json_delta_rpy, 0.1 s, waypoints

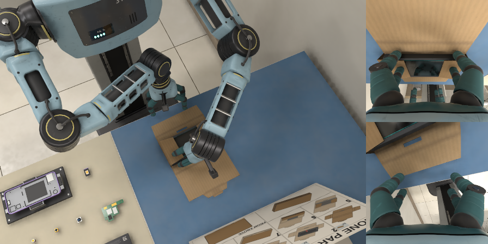R 280 59 836, 11 4 -99, -33 -94 -8, 88, tips 19 -51 131, 19 53 131, -19 53 131, -19 -53 131. L 455 56 826, -32 -1 -95, -2 -100 1, 98, tips 19 57 131, 19 -57 131, -19 -58 131, -19 58 131. Base. Camera 777 -121 1868, -37 17 -91, 48 87 -3

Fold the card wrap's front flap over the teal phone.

{"right": {"position": {"x": 10.4, "y": 1.0, "z": 4.8}, "rotation": {"roll": 4.0, "pitch": -2.4, "yaw": -18.6}, "grip": 0.60, "thumb": {"thumb_x": 0.0, "thumb_y": 12.0, "thumb_z": -9.0}, "index": {"index_x": 0.0, "index_y": -12.0, "index_z": -6.0}, "middle": {"middle_x": 0.0, "middle_y": -12.0, "middle_z": -5.0}, "ring": {"ring_x": 0.0, "ring_y": 12.0, "ring_z": -6.0}}, "left": {"position": {"x": 0.0, "y": 0.0, "z": -4.3}, "rotation": {"roll": 0.2, "pitch": -0.2, "yaw": 0.1}, "thumb": {"thumb_x": 0.0, "thumb_y": -0.4, "thumb_z": 0.2}, "index": {"index_x": 0.0, "index_y": -0.3, "index_z": 0.1}, "middle": {"middle_x": 0.0, "middle_y": 2.1, "middle_z": 1.1}, "ring": {"ring_x": 0.0, "ring_y": -2.0, "ring_z": 0.7}}, "base": {"forward": -0.1, "left": -0.6, "turn_left": 0.0}}
